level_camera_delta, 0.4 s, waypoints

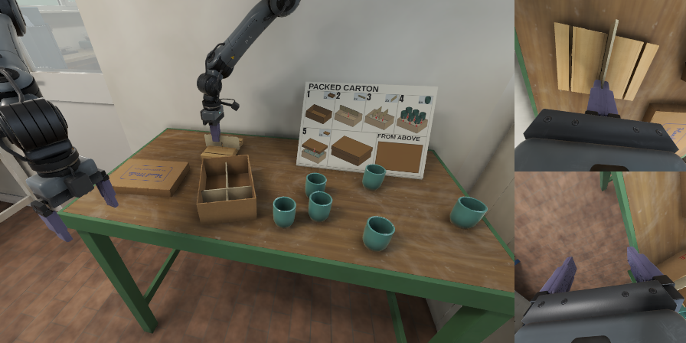R -362 352 355, 0 100 0, 42 0 91, 94. L -174 424 858, -1 100 0, -24 0 -97, 2. Base. Camera 484, -1 57 82, 100 2 0

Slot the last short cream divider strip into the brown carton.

R501500500 L505425475500496499498 B500500500
